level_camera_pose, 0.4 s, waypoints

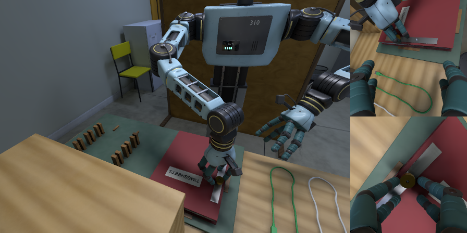R 111 466 333, 0 100 0, -95 0 -31, 29, tips 18 -22 131, 19 23 131, -19 22 131, -19 -23 131. L 283 380 380, -64 73 -21, 12 37 92, 112, tips 18 66 131, 19 -66 131, -19 -67 131, -19 66 131. Base. Camera 519, -3 57 82, 100 5 0
R528616333500600500405500469029t500500500i500500500m500500500r500500500 L571595345436573479512537592112t500500500i500500500m500500500r500500500 B500500500

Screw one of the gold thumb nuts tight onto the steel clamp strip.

R528616333500600500405500469004t500518494i500472488m500473488r500527488 L571595345436574479512537592112
